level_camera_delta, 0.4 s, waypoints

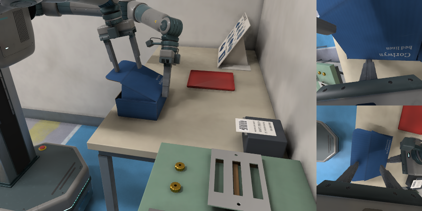R -120 362 935, 22 97 -5, 95 -23 -22, 83. L 24 467 904, -9 91 -41, 20 42 89, 0. Base. Camera 1313, 0 50 87, 100 1 0

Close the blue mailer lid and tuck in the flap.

R500471500502500508516 L500500500500500500502
